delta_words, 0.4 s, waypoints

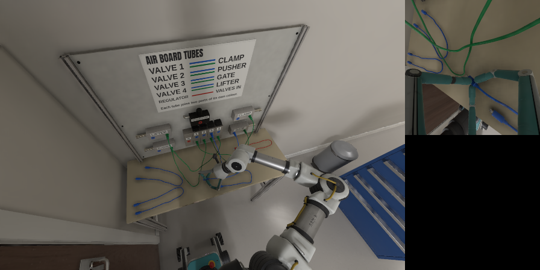R 5 852 300, -54 84 -1, 84 54 0, 9, tips 0 -9 165, 11 5 167, -11 5 167. Base. Head -16 53. Camera 866, 0 80 59, 100 0 0

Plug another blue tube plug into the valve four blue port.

R right 10 up 40 near 10 tipnear 7 cw 12 tipleft 2 close 9t500500501i488498493m512497493 B500499500 E500501
